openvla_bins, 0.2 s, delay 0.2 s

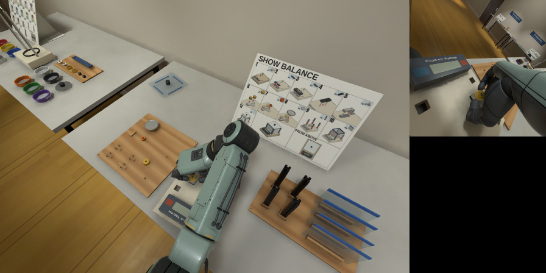R -38 144 657, -1 57 82, -100 -5 2, 17, tips 25 30 129, 23 79 131, 8 53 89, -13 48 80. Base. Camera 661, -3 -61 -79

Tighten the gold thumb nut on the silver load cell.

128 128 128 128 128 128 23 128 129 128 128 128 128 128 128 128 128 128 128 128 128 128
